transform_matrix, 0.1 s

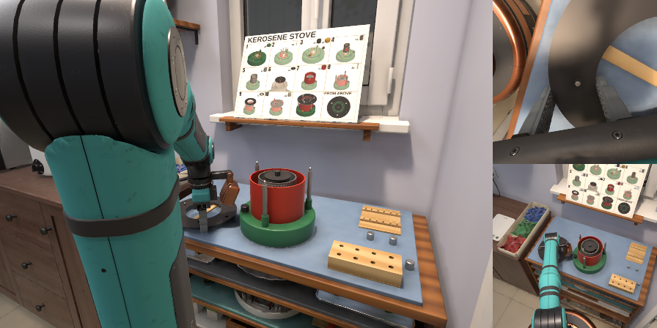R 401 308 29, 0 0 -100, 67 74 0, 53. Camera -87 -268 449, 73 61 -31, 63 -78 -3
matrix: -0.744 0.669 0.003 0.401 0.669 0.744 0.001 0.308 -0.001 0.003 -1.000 0.029; gripper: 0.053

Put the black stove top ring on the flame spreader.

matrix: -0.744 0.669 0.002 0.401 0.669 0.744 0.000 0.308 -0.001 0.001 -1.000 0.034; gripper: 0.041
